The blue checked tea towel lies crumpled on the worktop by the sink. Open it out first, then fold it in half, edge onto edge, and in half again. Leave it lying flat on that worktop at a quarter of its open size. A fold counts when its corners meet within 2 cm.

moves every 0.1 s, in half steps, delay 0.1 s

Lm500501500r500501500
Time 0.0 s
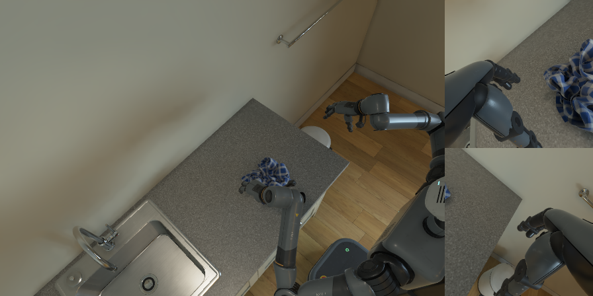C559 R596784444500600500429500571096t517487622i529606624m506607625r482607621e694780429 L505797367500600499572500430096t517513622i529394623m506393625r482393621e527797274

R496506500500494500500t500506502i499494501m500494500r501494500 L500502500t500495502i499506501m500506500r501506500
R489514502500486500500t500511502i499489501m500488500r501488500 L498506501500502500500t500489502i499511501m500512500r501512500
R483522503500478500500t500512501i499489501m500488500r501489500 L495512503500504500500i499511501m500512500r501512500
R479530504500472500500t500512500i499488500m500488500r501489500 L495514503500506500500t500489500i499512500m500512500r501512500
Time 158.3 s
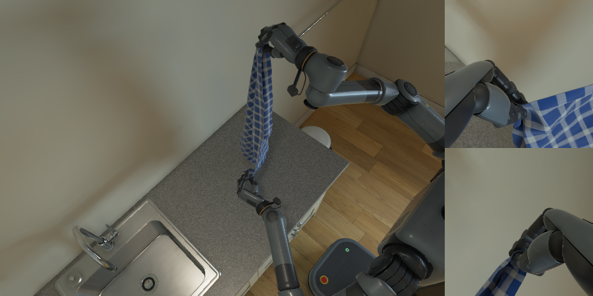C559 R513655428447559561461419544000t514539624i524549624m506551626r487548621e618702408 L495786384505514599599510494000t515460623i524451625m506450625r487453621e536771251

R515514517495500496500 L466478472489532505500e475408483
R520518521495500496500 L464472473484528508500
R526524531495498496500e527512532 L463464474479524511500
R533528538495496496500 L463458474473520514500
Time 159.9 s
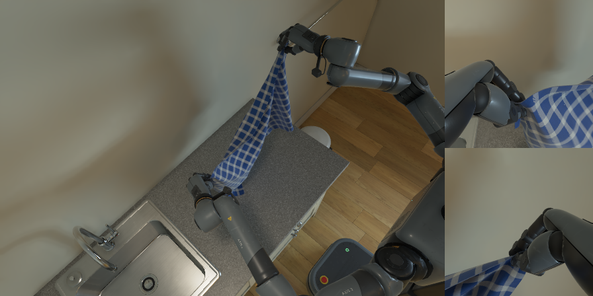C559 R532686456455578543443437554000t514540624i524549624m506551626r487548621e640718429 L460748365522581554577520439000t515459623i524450625m506450625r487453621e527716256

R505564530487498487500 L451436509482498532500
R504564533487498487500 L451436509482498532500
R503564531489498486500 L451436509483498534500
R503564531489498486500 L451436509485498533500
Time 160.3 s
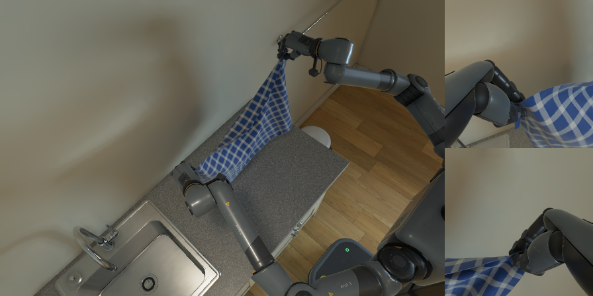C559 R533701462462586535437448558000t514540624i524549624m506551626r487548621e642723431 L448734366501591542572529437000t515459623i524450625m506450625r487453621e525714264

R503562527487498487500 L453440508484498531500
R503560527488498489500 L455442507483498529500m500512494e496480547
R502550522492498491500 L462452507487498525500
R503536517493500493500 L474466504490500518500
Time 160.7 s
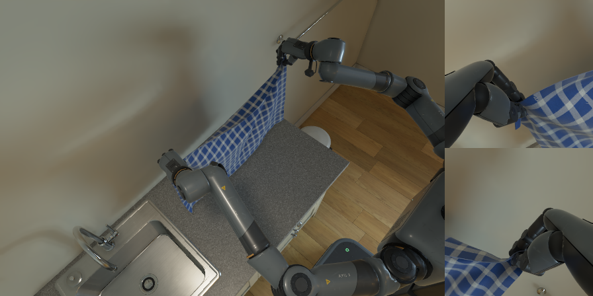C559 R533714468470591527431460560000t514540623i524549624m506551626r487548621e642726431 L437721367481593531565536433000t515459623i524450625m506451625r487453621e523711274

R504518510 L487482501495500510500
R501504502499500498500
R501498497
hold
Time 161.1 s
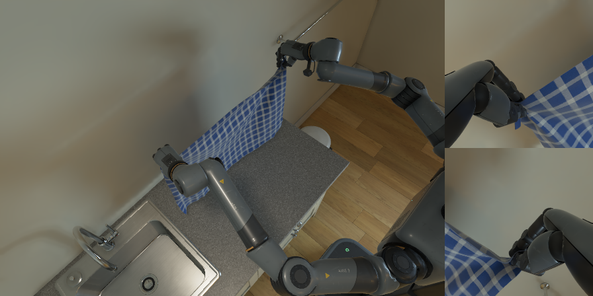C559 R534718470472593524430463561000t514540623i524549624m506551626r487548621e642728432 L434718368475593528563537432000t515459623i524450625m506450625r487453621e523709278

L500500500
hold
hold
hold
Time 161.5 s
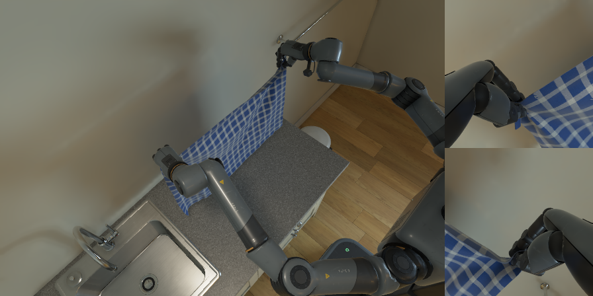C559 R534718470472593524430463561000t514540623i524549624m506551626r487548621e642728431 L434718368475593528563537432000t515459623i524450625m506450625r487453621e523709278

hold
hold
hold
hold
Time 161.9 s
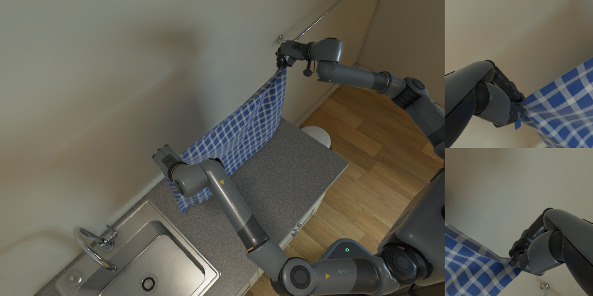C559 R534718470472593525430463561000t514540623i524549624m506551626r487548621e642728431 L434718367475593528563537432000t515459623i524450625m506450625r487453621e523709278

hold
hold
hold
hold
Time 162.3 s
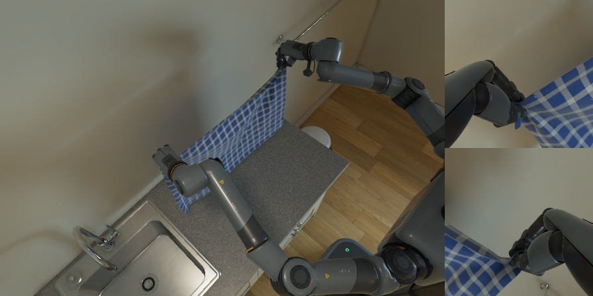C559 R534718470472593525430463561000t514540623i524549624m506551626r487548621e642728431 L434718368475593528563537432000t515459623i524450625m506450625r487453621e523709278

hold
hold
hold
hold
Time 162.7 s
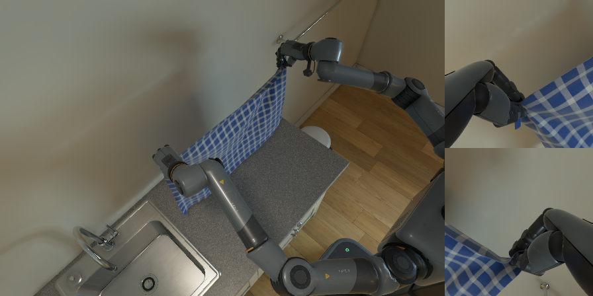C559 R534718470472593525430463561000t514540623i524549624m506551626r487548621e642728431 L434718368475593528563537432000t515459623i524450625m506450625r487453621e523709278

hold
hold
hold
hold
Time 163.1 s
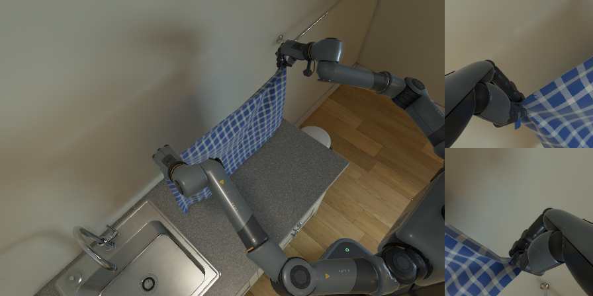C559 R534718470472593525430463561000t514540623i524549624m506551626r487548621e642728431 L434718368475593528563537432000t515459623i524450625m506450625r487453621e523709278

hold
hold
hold
hold
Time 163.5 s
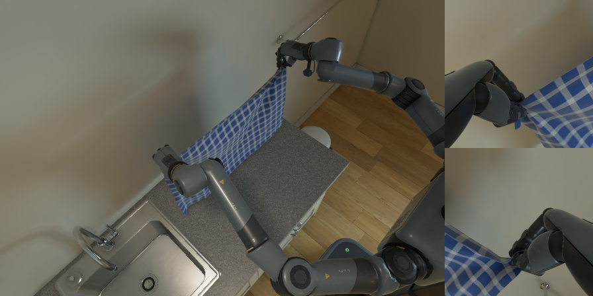C559 R534718470472593525430463561000t514540623i524549624m506551626r487548621e642728431 L434718368475593528563537432000t515459623i524450625m506450625r487453621e523709278

hold
hold
hold
hold
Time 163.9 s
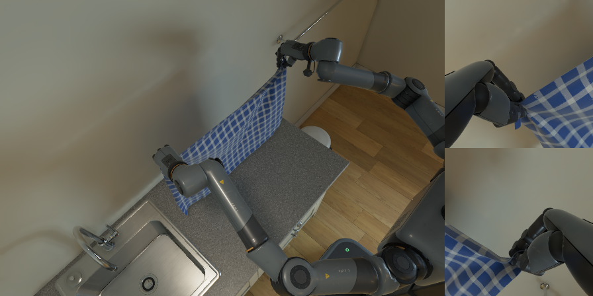C559 R534718470472593525430463561000t514540623i524549624m506551626r487548621e642728431 L434718368475593528563537432000t515459623i524450625m506450625r487453621e523709278

hold
hold
hold
hold
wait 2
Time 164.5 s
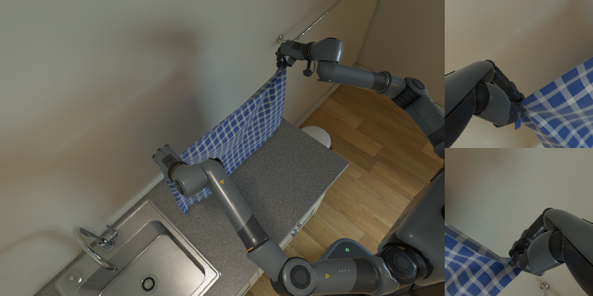C559 R534718470472593525430463561000t514540623i524549624m506551626r487548621e642728431 L434718368475593528563537432000t515459623i524450625m506450625r487453621e523709278

hold
hold
hold
hold
hold
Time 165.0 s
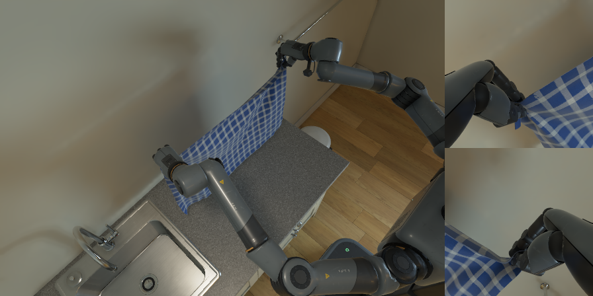C559 R534718470472593525430463561000t514540623i524549624m506551626r487548621e642728431 L434718368475593528563537432000t515459623i524450625m506450625r487453621e523709278

hold
hold
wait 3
R502504499 L502504499
R509526492500502500500 L509526492498498501500
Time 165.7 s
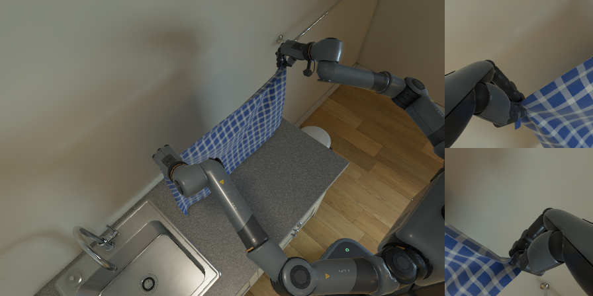C559 R534718470472593525430463561000t514540623i524549624m506551626r487548621e642728431 L434718368475593528563537432000t515459623i524450625m506450625r487453621e523709278

R517552485500506500500 L515552483498494501500
R529570475500508500500e542538514 L524568471500492500500
R536574463499506498500 L535574462499494498500
R549562453495504496500 L548562452498496497500
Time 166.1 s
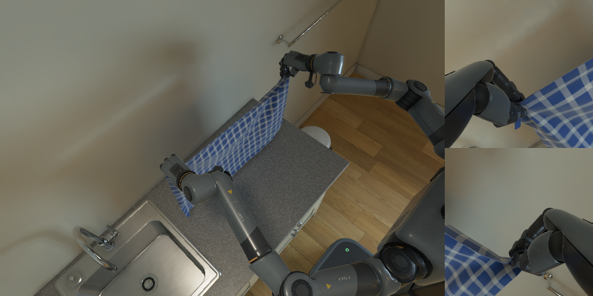C559 R538730466473593526433463564000t514540623i524549624m506551626r487548621e648734434 L438730363474593526566537435000t515458623i524450625m506451625r487453621e523711269

R558546445494502494500 L555546445497498495500
R565536438493500493500 L562536438493500493500
R569534433492500491500e557508505 L568532432490502492500
R573530431491500489500e556500503 L570530428489502490500
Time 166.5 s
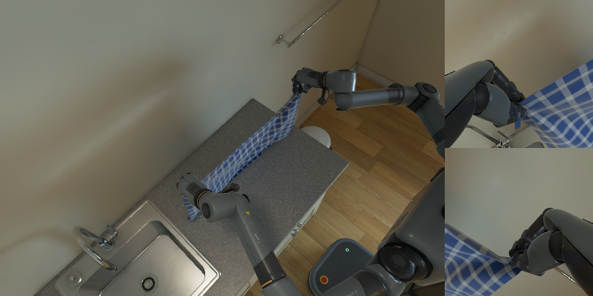C559 R551740454477595523432468566000t514540623i524549624m506551626r487548621e660740435 L451740351477595522568532434000t515458623i524450625m506451625r487453621e529712253

R573530428490500487500e557502500 L570530428491500489500
R573530428488500489500e553502498 L570530428490500487500
R573532428488500489500 L570532428488500489500
R573536431490500487500 L570534428489500490500
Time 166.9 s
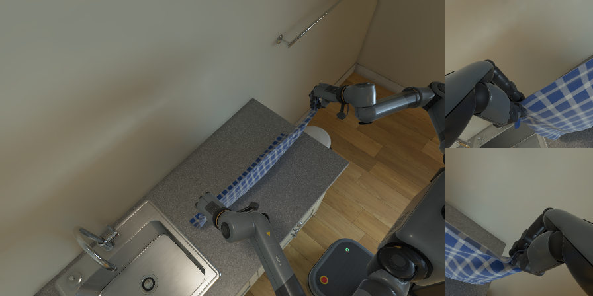C559 R567747438483597516430477568000t514540623i524549625m506551626r487548621e672741436 L467747336484597516570523432000t515458623i524450625m506451625r487453621e541710238

R569540433489500486500 L567538430489500490500
R560554441484500482500 L558554438488502489500e549504462
R549570450480500475500 L548570449488502489500
R538584462479502471500 L538584460491500489500
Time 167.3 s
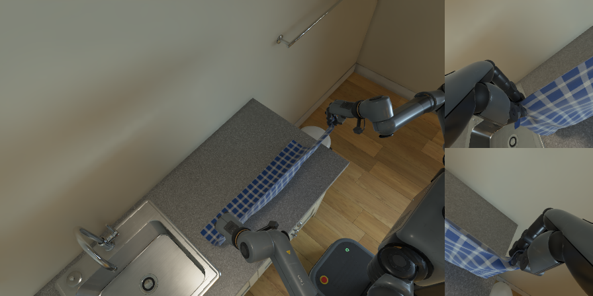C559 R581758424494600506429491570000t514540623i524549625m506551626r487548621e682742434 L482758322490599509571513431000t515458623i524450625m506450625r487453621e554710228

R530592469478502469500 L532594464492500491500
R529592470478500469500 L529594468492500491500
R529588470480500472500 L532590468492500491500
R526572477483500477500 L528574473493500493500
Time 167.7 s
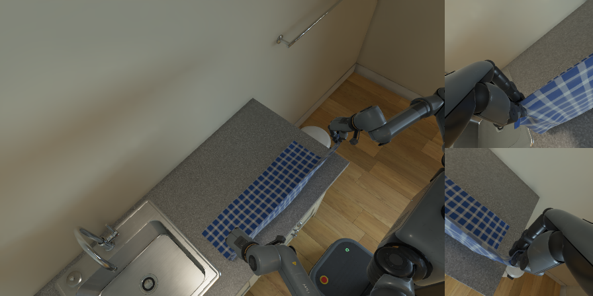C559 R589778416516598491430518569000t514540623i524549625m506551626r487548621e683747433 L489778314497600503572504430000t515458623i524450625m506450625r487453621e560709225

R519554481487500482500 L521554480495500496500
R511528491e500500500 L511528491
R503510498e503496501 L502510496
hold
